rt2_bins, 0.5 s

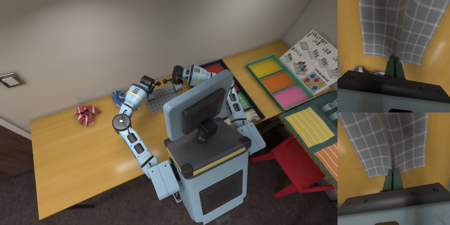R 607 -98 865, 0 0 -100, 100 -4 0, 2. L 612 108 865, 0 0 -100, -100 3 0, 2. Base. Camera -31 297 1943, 41 -23 -89, -41 -91 4

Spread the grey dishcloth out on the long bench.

0 115 131 165 128 125 145 255 102 131 168 129 124 143 255 128 128 128
